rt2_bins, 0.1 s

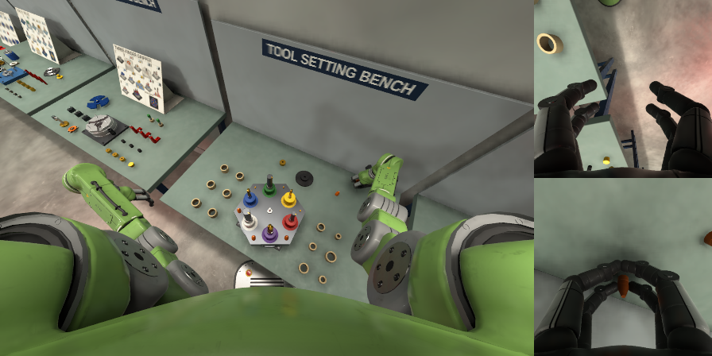R 545 -488 27, 17 1 -98, -4 100 0, 0, tips 18 -7 143, 18 3 141, -18 14 146, -18 -14 145. L 360 534 161, 0 0 -100, -71 71 0, 71, tips 18 43 146, 18 -43 147, -18 -43 147, -18 43 147. Base. Head 0 60. Camera 101 -1 868, 50 0 -87, 0 -100 0

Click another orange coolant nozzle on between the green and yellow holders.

0 127 137 130 128 128 143 255 128 129 128 128 127 127 128 127 127 128 129 127 128 128 128 128 128 128 112 128 128 128 128 128 128 128 128 128 128 128 128 128 128 128 128 128
